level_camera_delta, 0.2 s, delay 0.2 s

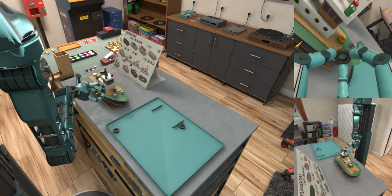R -256 623 836, 71 41 57, 69 -29 -66, 26, tips 0 -23 152, 19 11 152, -17 10 151. Base. Camera 1586, 0 63 78, 100 0 0

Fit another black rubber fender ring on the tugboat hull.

R432538534504491466485t500514494i486490492m513490493 B500500500
